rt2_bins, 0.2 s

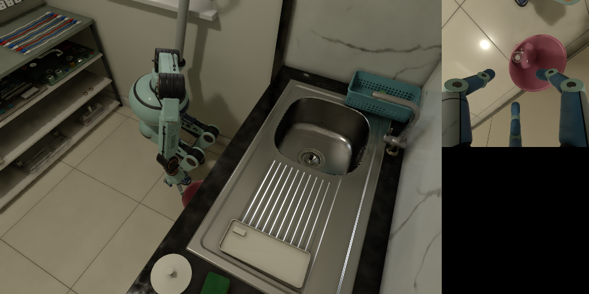R 209 -362 435, 4 12 -99, 95 31 8, 79, tips 0 -48 147, 41 24 147, -41 24 147. Base. Camera 768 -987 1714, -29 57 -77, 90 44 -1

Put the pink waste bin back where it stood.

0 129 126 161 128 126 117 113 128 128 128 128 128 128 128 128 128 128 128 128
